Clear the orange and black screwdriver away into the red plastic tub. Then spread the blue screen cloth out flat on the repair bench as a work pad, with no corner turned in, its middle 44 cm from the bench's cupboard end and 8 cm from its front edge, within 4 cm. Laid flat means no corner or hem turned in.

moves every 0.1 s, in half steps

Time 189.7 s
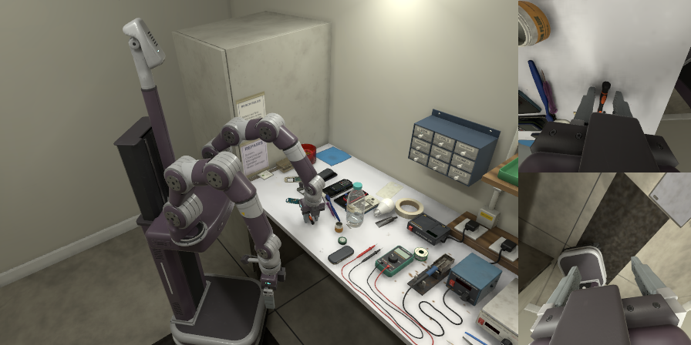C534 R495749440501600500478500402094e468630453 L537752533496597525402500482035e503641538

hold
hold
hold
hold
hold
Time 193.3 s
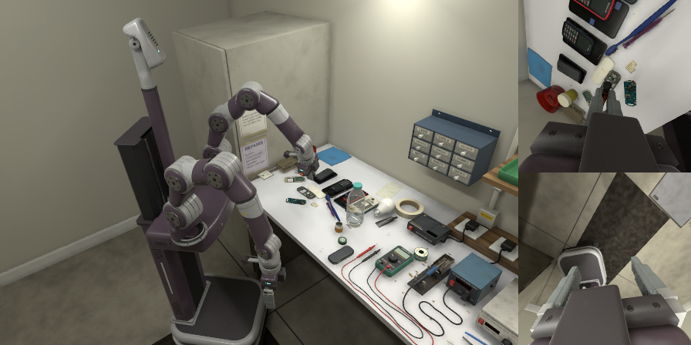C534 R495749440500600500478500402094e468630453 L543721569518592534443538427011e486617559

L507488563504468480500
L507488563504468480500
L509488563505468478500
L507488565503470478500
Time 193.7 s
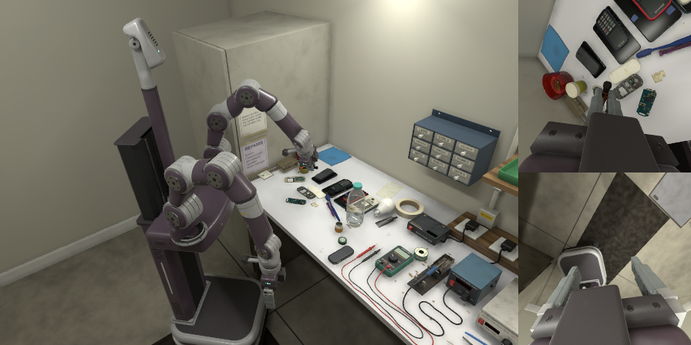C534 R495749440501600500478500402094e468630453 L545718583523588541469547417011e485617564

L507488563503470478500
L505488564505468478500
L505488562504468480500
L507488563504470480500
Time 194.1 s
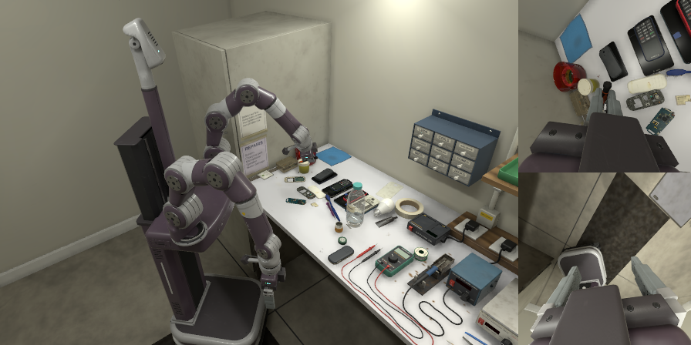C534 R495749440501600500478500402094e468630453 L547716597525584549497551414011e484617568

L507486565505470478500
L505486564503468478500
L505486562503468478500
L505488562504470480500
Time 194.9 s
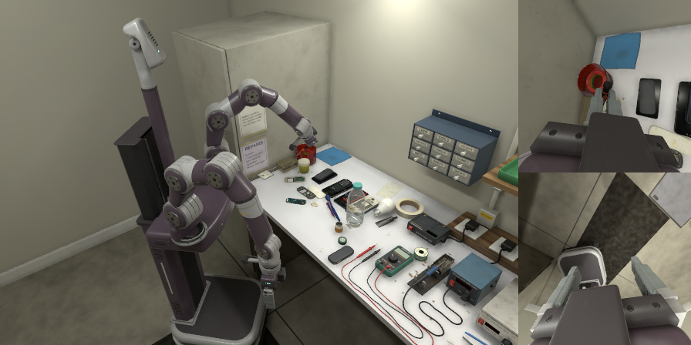C534 R495749440501600500478500402094e468630453 L550710626523574564551547428011e486622577

L505488562503468478500
L503488562505470478500
L503488564505470478500
L503488564502468480500
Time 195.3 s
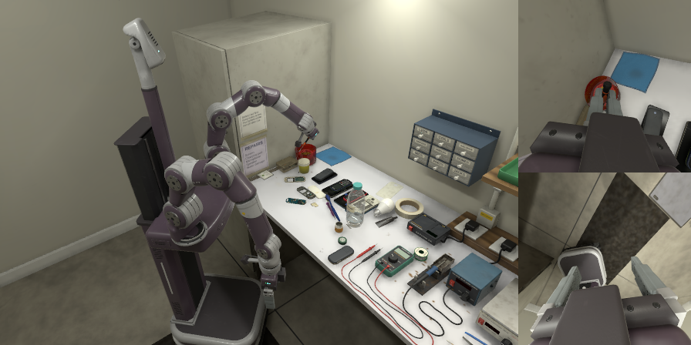C534 R495749440501600500478500402094e468630453 L552708640519569570573538443011e488625582

L503488562502468480500
L503488562505470478500
L503494562505468478500
L504504560502470480500
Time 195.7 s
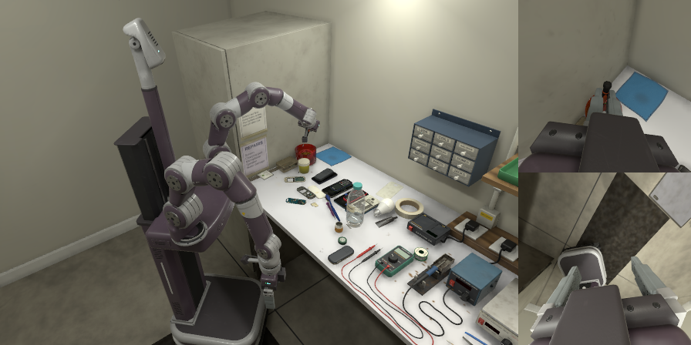C534 R495749440501600500478500402094e468630453 L553706654511566575589526463011e492629588

L503528546503478484500
L500550531502484488500
L498562512501492494500
L496564497
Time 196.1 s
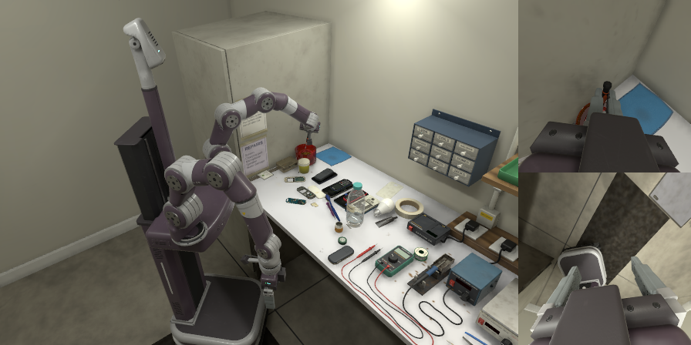C534 R495749440501600500478500402094e468630453 L554715661507564577595519476011e497637593

L492560488e520536510
L490552488e514530509
L490544488e512528509
L490536488e511524508
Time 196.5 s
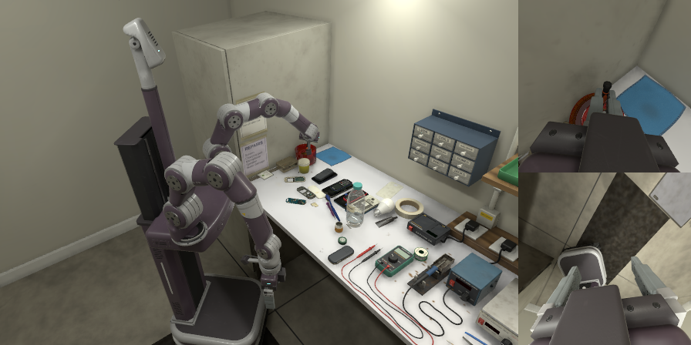C534 R495749440500600500478500402094e468630453 L552727659507564577595519476011e500643593

L493518492
hold
L498500498
hold
L498500498500500498519
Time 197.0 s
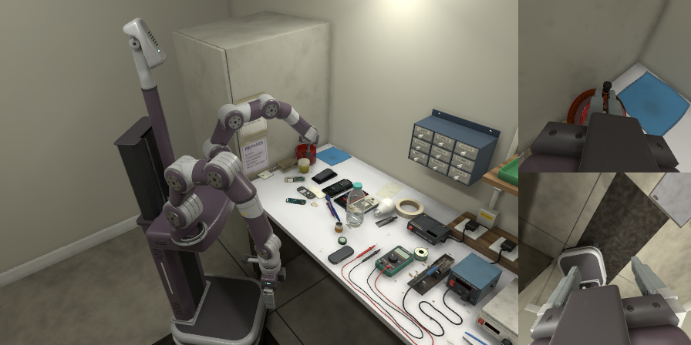C534 R495749440501600500478500402094e468630453 L552729659507564577595519476011e501644593

hold
L496498499500500500500
hold
L496498497
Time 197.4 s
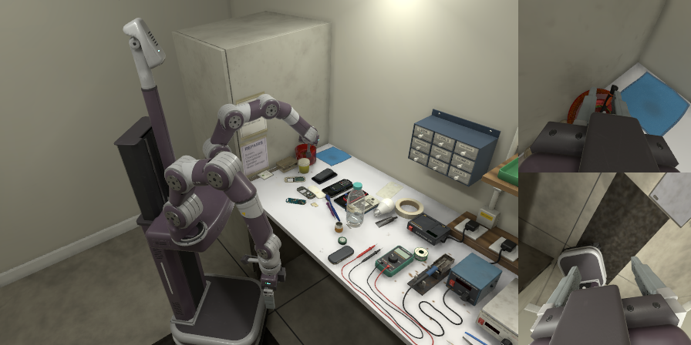C534 R495749440501600500478500402094e468630453 L552729659507564577595518476030e501644593

L496486489
L498470481500500500504
L507458475494506501500
L519458477487512501509
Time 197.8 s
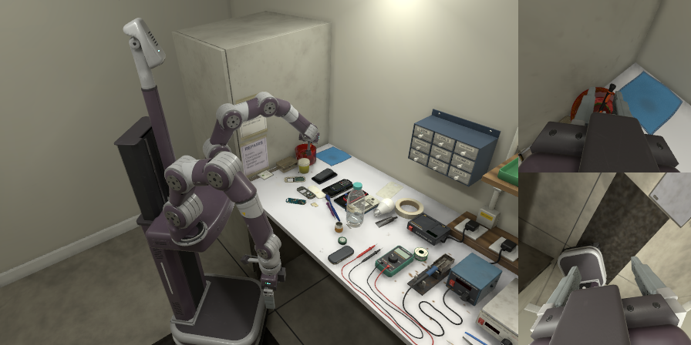C534 R495749440500600500478500402094e468630453 L553724655509565575595518473034e499640591

L533476489481518502500
L545494501477522503508
L549504508475524503500
L547506508475524503507
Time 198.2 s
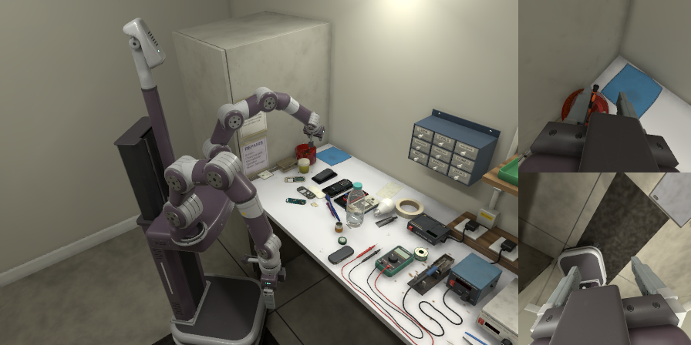C534 R495749440501600500478500402094e468630453 L562721655517577562589515457049e499637594

L547506508475524503500
L549510508473524500511
L551522509475524501500
L551536511475524501510
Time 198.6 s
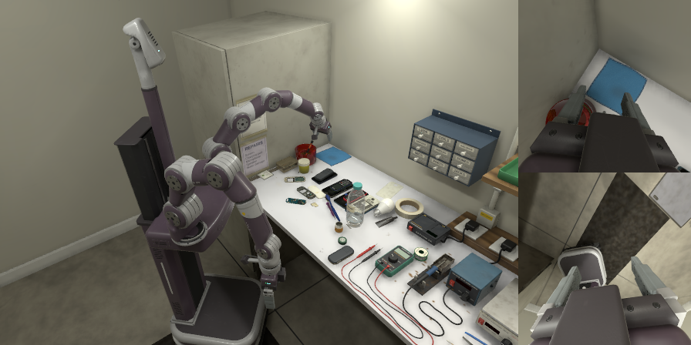C534 R495749440501600500478500402094e468630453 L573724657525587542580506440067e504642602

L547556508482520500500
L540572506488514499508
L528578504494506501500
L518576504498502500503
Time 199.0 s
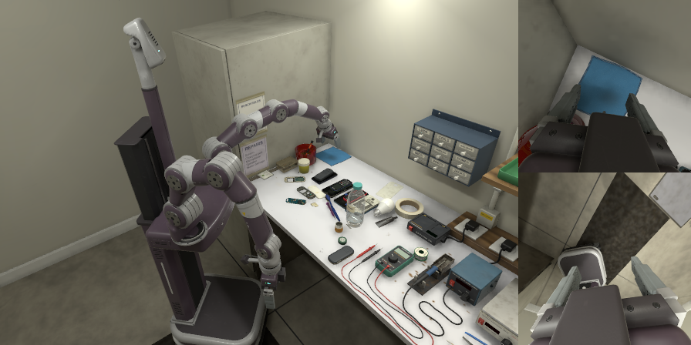C534 R495749440501600500478500402094e468630453 L583738659528591530573500432085e510659608

L510562502
L506542501
L500520498
hold
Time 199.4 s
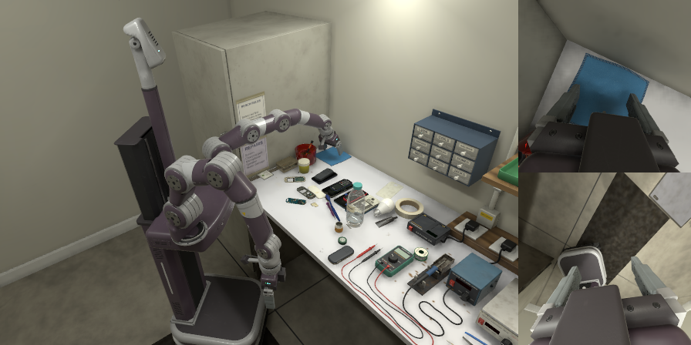C534 R495749440501600500478500402094e468630453 L586748660528591529573500431088e512670609

L495500497
hold
hold
hold
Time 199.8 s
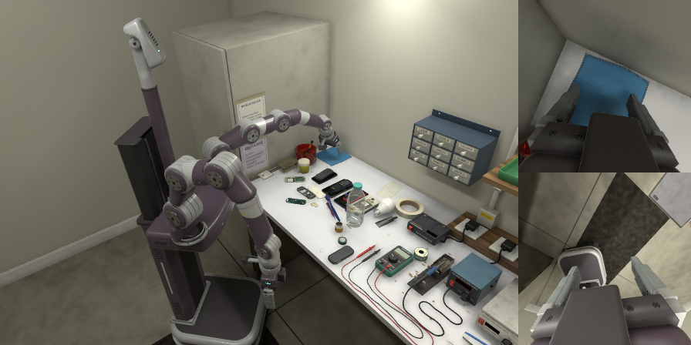C534 R495749440500600500478500402094e468630453 L586748660528591530573500431088e512670609

L493498496
hold
hold
L495498495
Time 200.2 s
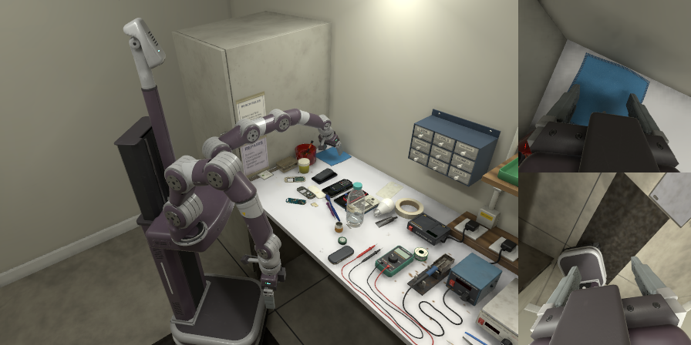C534 R495749440500600500478500402094e468630453 L585748660528591530573500431088e512669609

hold
hold
L491504492
L487510483
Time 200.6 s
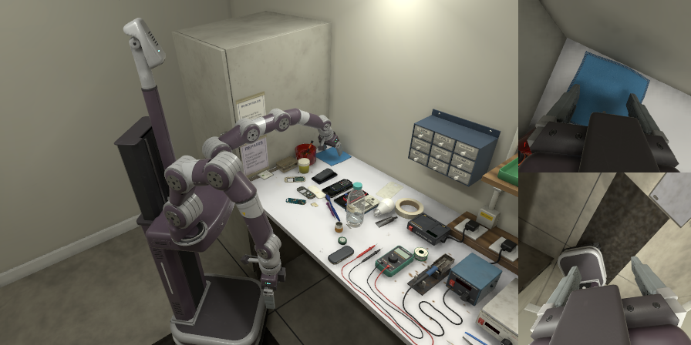C534 R495749440500600500478500402094e468630453 L585748659528591530573500431088e512668609

L486514479500498500500
L490512481
L493510486
L495508493
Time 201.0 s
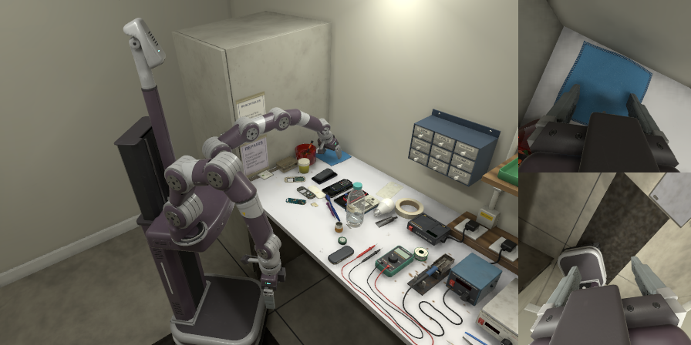C534 R495749440500600500478500402094e468630453 L583751656528591530573500432088e512667608

L498508500
L498506502
L498506500
L498506500
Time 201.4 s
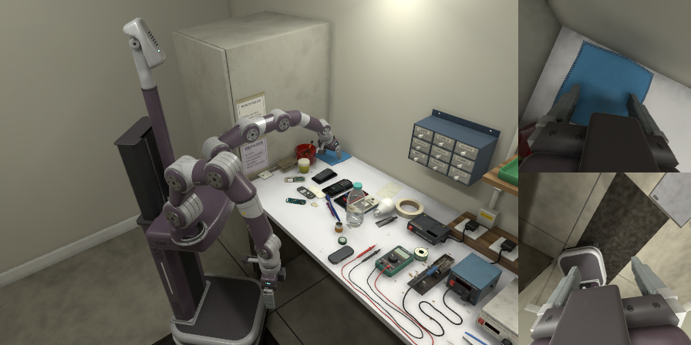C534 R495749440501600500478500402094e468630453 L584752657528591530573500432088e512668608

L496508499
hold
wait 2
L496508497500500502490
L496508497500498502490
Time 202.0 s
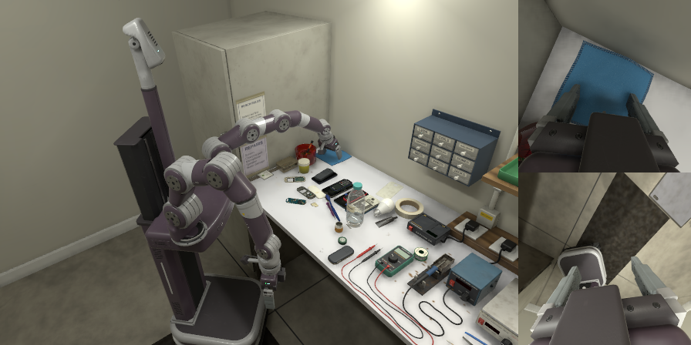C534 R495749440501600500478500402094e468630453 L584752657528591530573500432078e513670608

L495508497500496500490
L493508496500498500490
L493508496500498502490
L495508497500496502490
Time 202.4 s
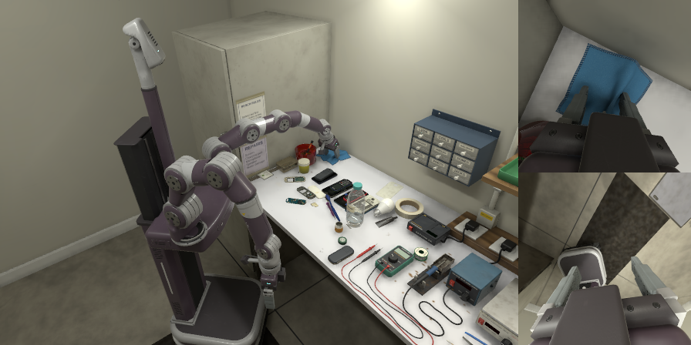C534 R495749440501600500478500402094e468630453 L584752657527591530575500433058e513670608

L495508497500496500490
L495508497500498500490
L492508498500498500490
L493508496500496502490
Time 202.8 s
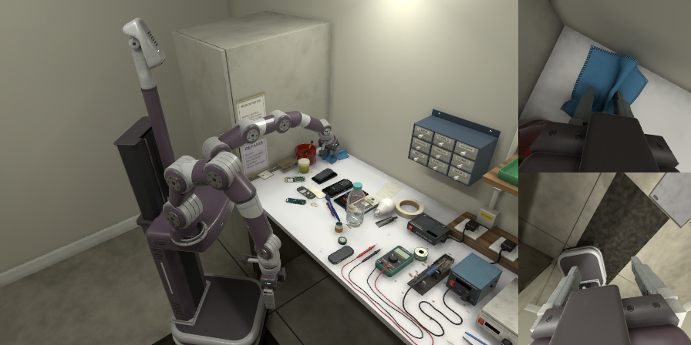C534 R495749440501600500478500402094e468630453 L584752657527591531576499435038e513670608

L495508497500496502490
L495508497500498500490
L492508498500498500490
L492508498500496500490
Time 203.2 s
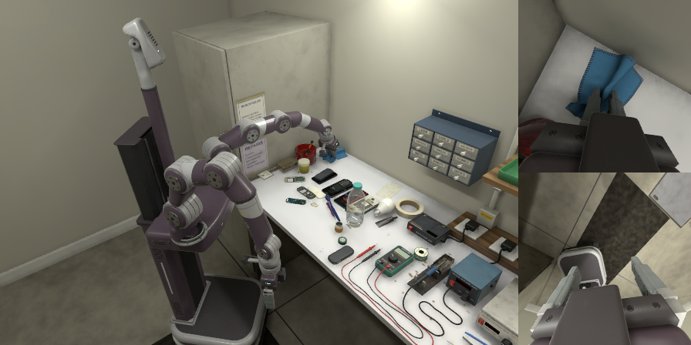C534 R495749440501600500478500402094e468630453 L584752657526591532577500437018e513670607

L495508497500498502491
L495508497500500502491
L495508497500500500495
L495508497500500500495
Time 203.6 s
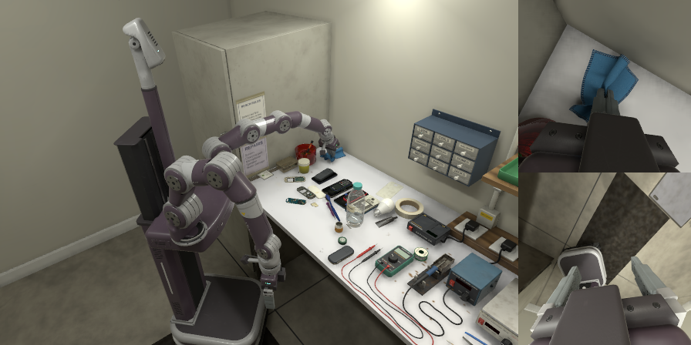C534 R495749440501600500478500402094e468630453 L584752657526591532578500437004e513670607

hold
hold
hold
hold
L492508498500498502490
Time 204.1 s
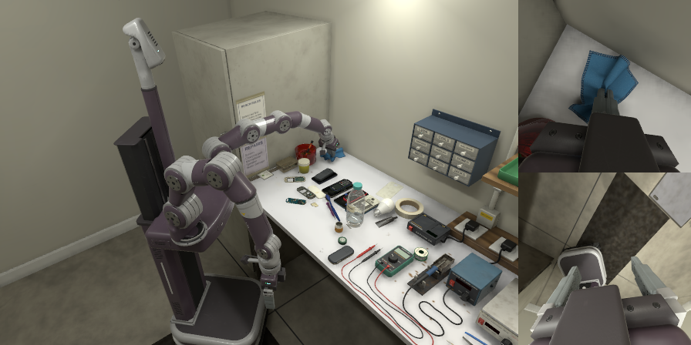C534 R495749440501600500478500402094e468630453 L584752657526591532578500437003e513670607

L492498498
L493480496500500500500
L495450497
L495418495
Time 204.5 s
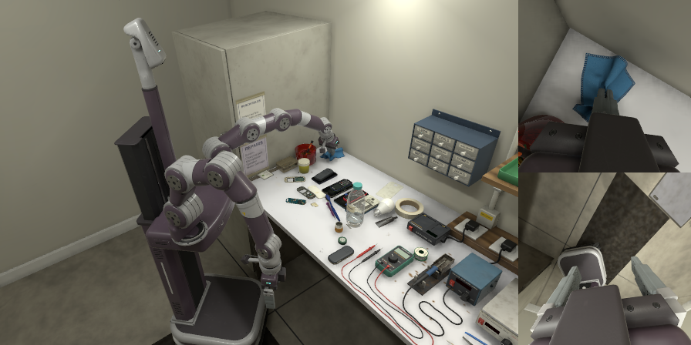C534 R495749440500600500478500402094e468630453 L584747657526591532578500437003e512666607

L487412475
L475424444
L464448417
L459466402
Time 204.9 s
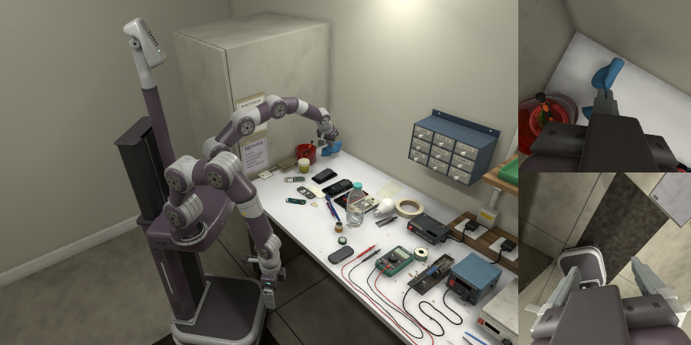C534 R495749440500600500478500402094e468630453 L580731647526591532578500437003e508647600

L458482397
L457490395
L457496395
L456500390
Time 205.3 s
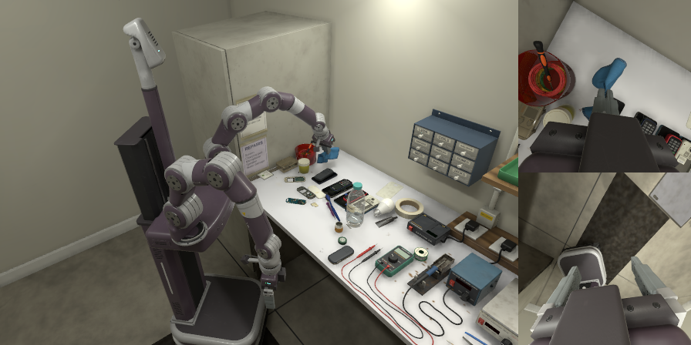C534 R495749440500600500478500402094e468630453 L571728625526591533578500437003e502634588

L456502390
L457504393
L457508393
L455508392498500500500
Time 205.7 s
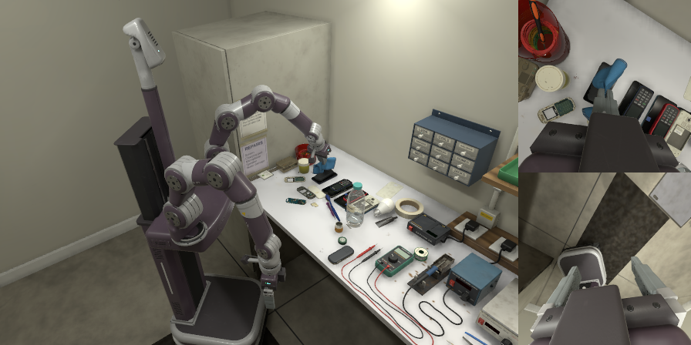C534 R495749440500600500478500402094e468630453 L562729603526591533578500438003e497628576

L455508392
L455508392
L457508393498500502500
L457508393
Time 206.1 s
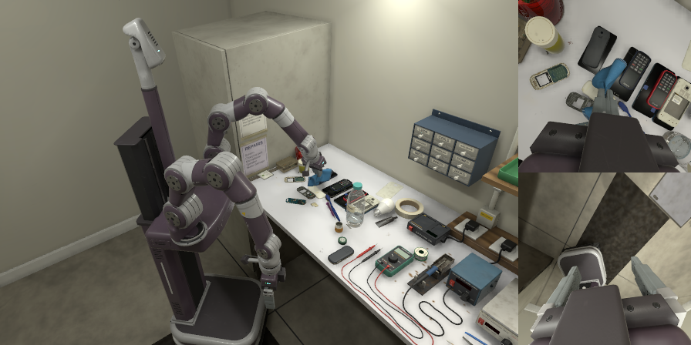C534 R495749440500600500478500402094e468630453 L553730580526591533578500438003e491626565

L455508392
L455508392498498502500
L457508393
Re498496508 L457508393e490498453
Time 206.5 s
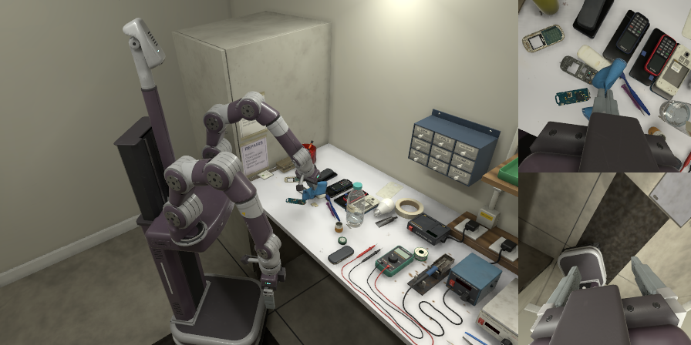C534 R495749440500600500478500402094e468630453 L544731558525591533579500438003e486626554

L457510393
L458514397498500500500
L462528408
L469546426
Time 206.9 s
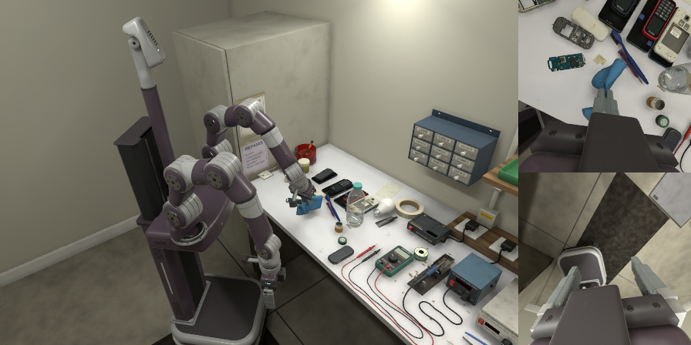C534 R495749440500600500478500402094e468630453 L535734537526591533579500438003e484628542

L478562448
L488572471
L493568486
L496556491
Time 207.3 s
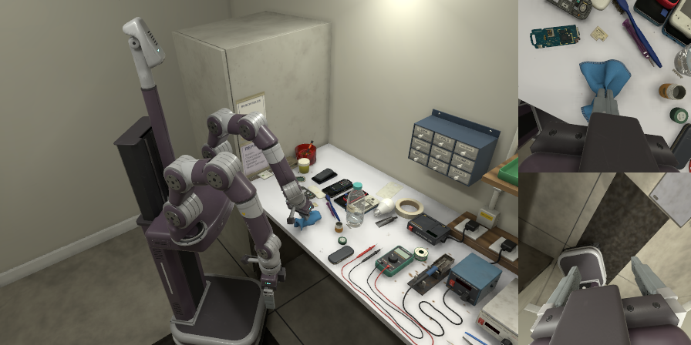C534 R495749440501600500478500402094e468630453 L532748530525591533579500439003e487638535

L497536493498502500510
L499516496
L496506499500502500500
hold
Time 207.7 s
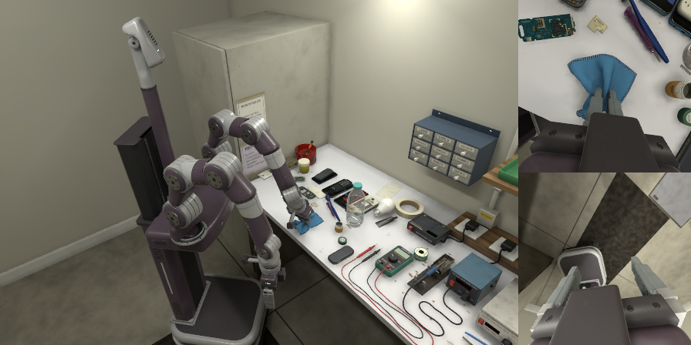C534 R495749440501600500478500402094e468630453 L532751529526591532578500438012e488641533

hold
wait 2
L498506500500500500514
L498508502500502500500
L498508502500502500528
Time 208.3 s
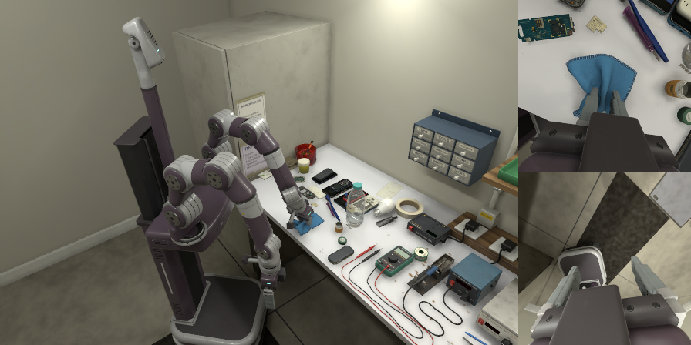C534 R495749440501600500478500402094e468630453 L533751529526591531578499437026e488641533

L498508502500502500500
L500508502500502500515
L500506502500504500500
L498508502500504500513
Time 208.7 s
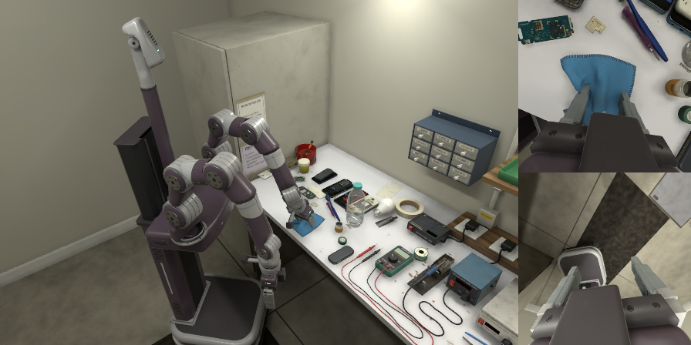C534 R495749440501600500478500402094e468630453 L533751530526591531576500435055e488641534

hold
L500506500500502500513
L500506500500504500500
L500508500500504500513
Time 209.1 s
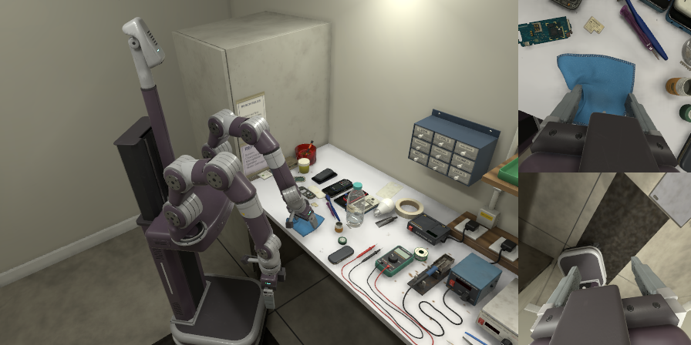C534 R495749440501600500478500402094e468630453 L533751530526591531575501434081e488641534

hold
L500506502500502500500
L500506502500504500500
hold
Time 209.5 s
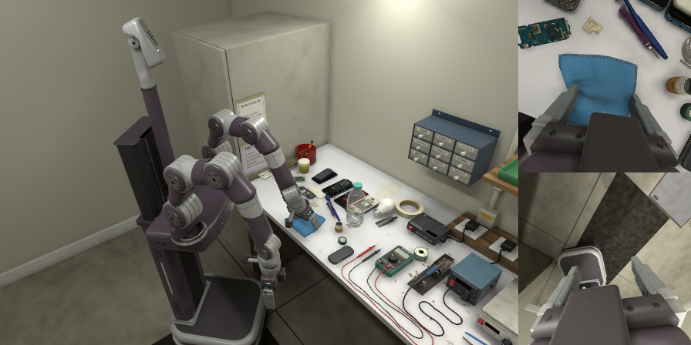C534 R495749440501600500478500402094e468630453 L533751530527591530573501432093e488640534

hold
L498486500
L496468497
L484450488
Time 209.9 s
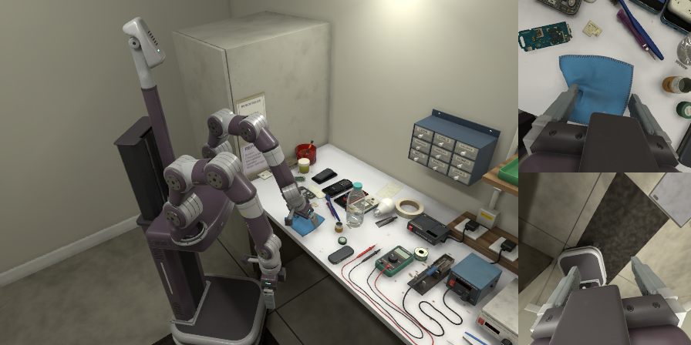C534 R495749440500600500478500402094e468630453 L533748530527592530573501432094e487638535

L472440480
L470450479502500500500
L475468482
L486486489
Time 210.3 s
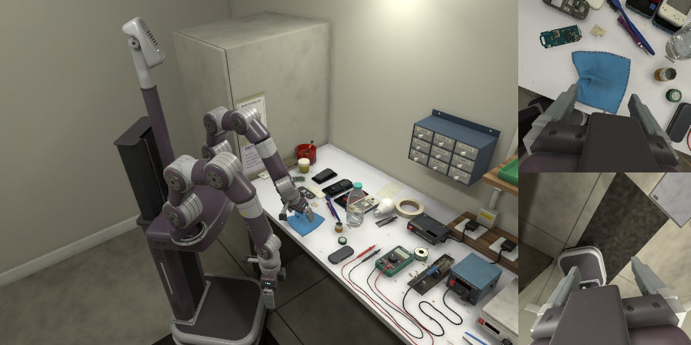C534 R495749440500600500478500402094e468630453 L527738526527591530573501432094e480630536

L495498497
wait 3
L498500498
hold
L500502498
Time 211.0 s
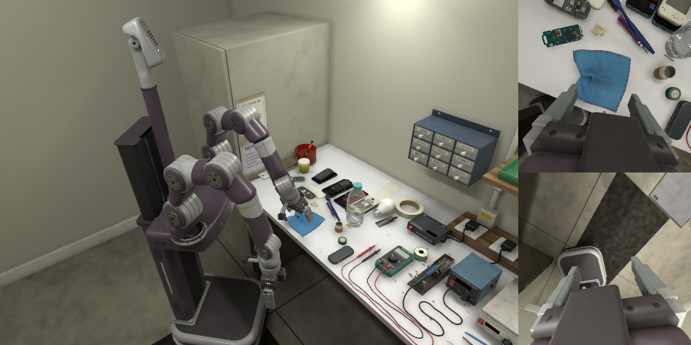C534 R495749440501600500478500402094e468630453 L527737526527591531573502432094e480630536

hold
hold
hold
L502506500495500503493
L506512499492502509475
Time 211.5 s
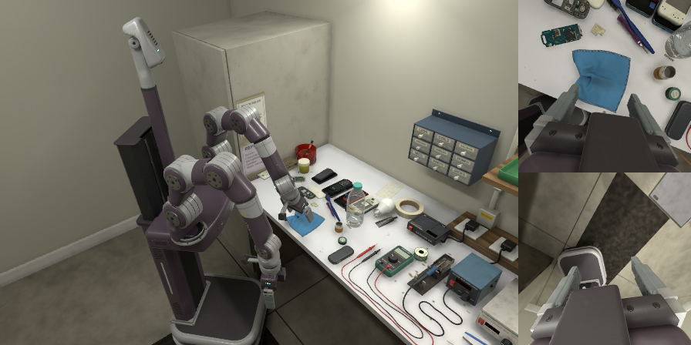C534 R495749440501600500478500402094e468630453 L527738526526592530573501432086e481630536

L512518501487504514500
L518522502482504517481
L520526504477504520500
L522528503477506520483
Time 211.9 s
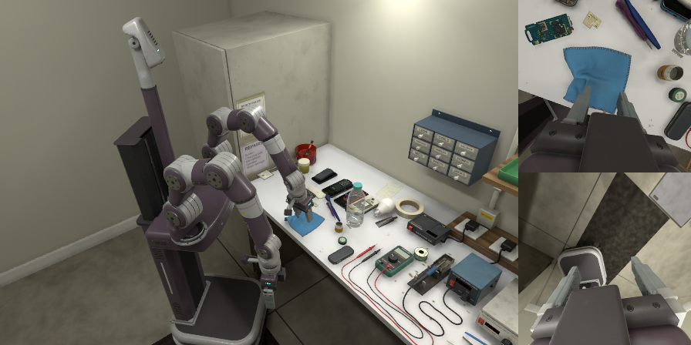C534 R495749440501600500478500402094e468630453 L531742527514598517571502430049e488631539

L522526503480506518500
L518522502480504516493
L512516501485504513500
L508510500490504508500
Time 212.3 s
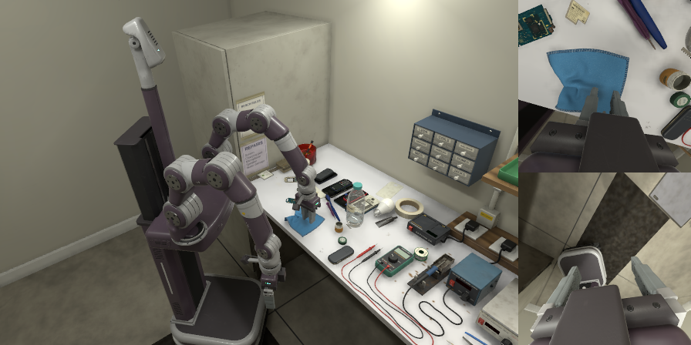C534 R495749440501600500478500402094e468630453 L535747527502600502569500427025e496635544

L504506499493502503500
L498502500498500502500
hold
L498500498
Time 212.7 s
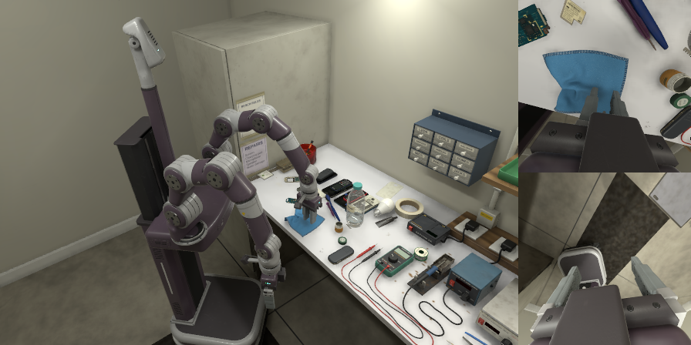C534 R495749440501600500478500402094e468630453 L536748527500600500568500427025e497635545

L498502498
L498512498
L498520500
L498522500
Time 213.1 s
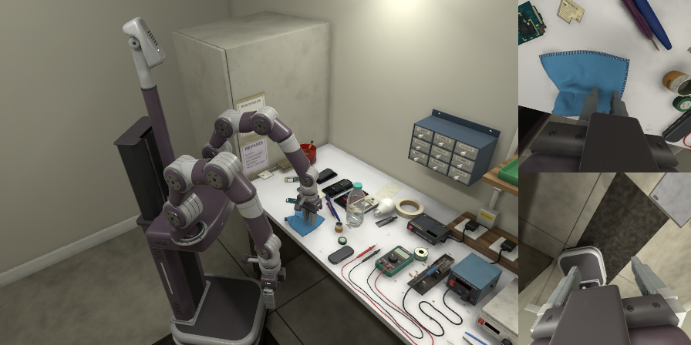C534 R495749440500600500478500402094e468630453 L536751527500600500568500427025e498637544

L498520498
L498514498
L498508498
L498508500
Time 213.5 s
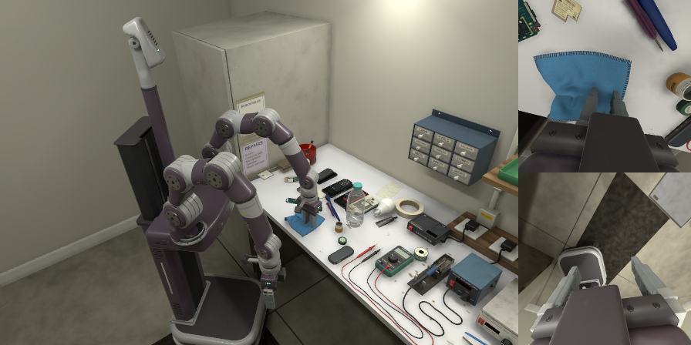C534 R495749440501600500478500402094e468630453 L536753527500600500568500427026e499639543

L498510500
hold
L498508500
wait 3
L496508499500494498500
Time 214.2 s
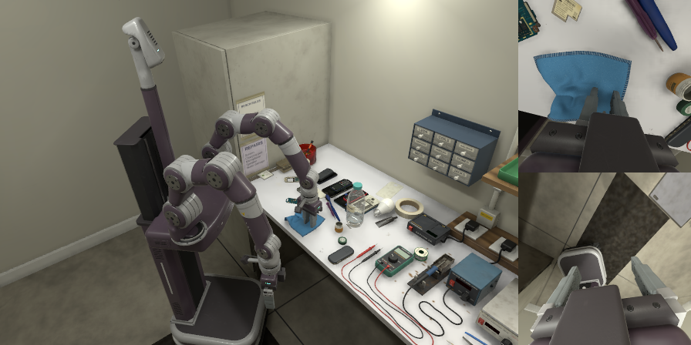C534 R495749440501600500478500402094e468630453 L536753527500600500568500427025e499639544

L494508499500486498500
L492508498500478500500
L491508496500472500500
L491508496500468500500
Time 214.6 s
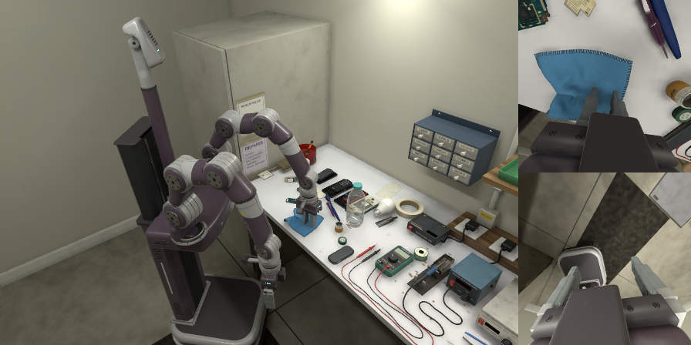C534 R495749440501600500478500402094e468630453 L535753527500600500578500438025e499639543

L490508498500466500500
L488508498500464500500
L489508496500464500500
L489508496498464500500
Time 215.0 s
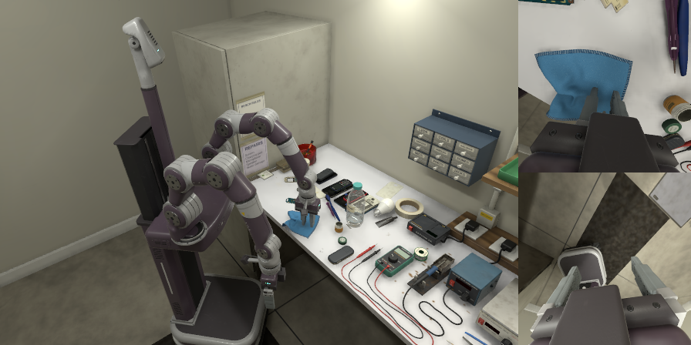C534 R495749440501600500478500402094e468630453 L534753527500600500592500460025e498638543

L488508498498464500500
L488508498500464500500
L489508496500464500500
L489508496500464500500
